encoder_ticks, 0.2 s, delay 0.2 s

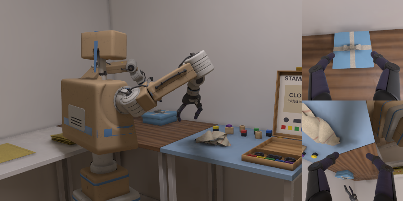R joints 133 41 -114 113 -53 27 6, 406 -167 157, 11 41 -91, -96 26 0, 70, tips 0 -43 146, 0 43 147. L joints 122 45 -111 84 -66 -11 -131, 600 408 165, 61 14 -78, 21 -98 -1, 94, tips 0 56 146, 0 -55 147. Torso joints 368. Base. Camera -652 -1417 521, 55 82 -16, 82 -56 -5
3557,2513,753,3333,1442,2358,2122,70,0,-43,146,0,43,147,3431,2562,789,3002,1294,1924,556,94,0,56,146,0,-55,147,368,0,0,2048

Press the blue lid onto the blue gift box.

3555,2512,752,3332,1443,2356,2121,70,0,-43,146,0,42,147,3567,2609,757,3199,1201,1961,695,95,0,56,146,0,-56,147,369,0,0,2048
